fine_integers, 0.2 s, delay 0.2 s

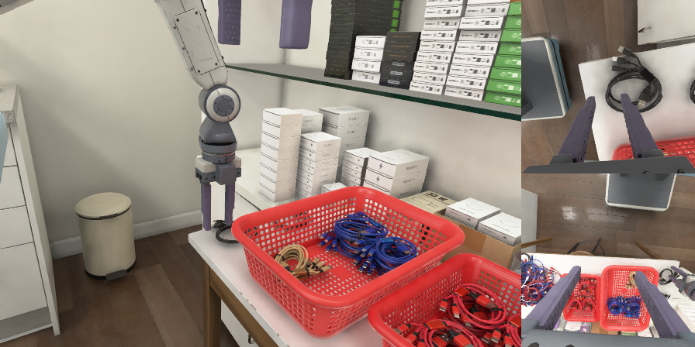R 564 -230 402, 0 0 -100, 0 100 0, 80. L 692 96 46, 0 0 -100, 100 0 0, 37. Camera 419 -463 392, 52 78 -36, 84 -54 5
56371,-23023,40184,-6,-31415,1,8000,69210,9641,4629,-22225,-22181,-29,3700

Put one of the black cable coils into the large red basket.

56361,-23027,40195,-6,-31413,5,8000,69101,9717,3394,-22229,-22188,-42,3700
